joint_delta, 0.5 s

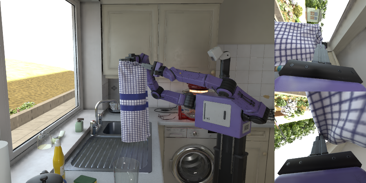R joints 111 78 124 90 -83 -70 30, 540 -497 599, 100 1 -6, -1 100 -1, 2. L joints 129 -16 87 59 -6 13 -148, 448 -368 574, 35 -90 25, -18 20 96, 3. Torso joints 778. Camera 1502 753 634, -66 -74 -15, -75 66 0

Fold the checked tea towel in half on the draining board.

R500500500500499500501501 L499500501500498501499498
